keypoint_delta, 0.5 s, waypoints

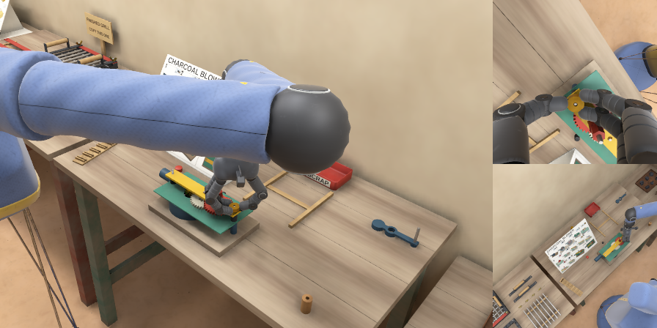R 0 790 961, 0 100 0, -100 0 -10, 15, tips 0 -22 158, 15 16 160, -15 17 159. Base. Camera 889, 2 56 83, 100 -4 0

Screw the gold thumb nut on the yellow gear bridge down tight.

R500500500521499503479499498t500491500i500513500m500512500 B500500500
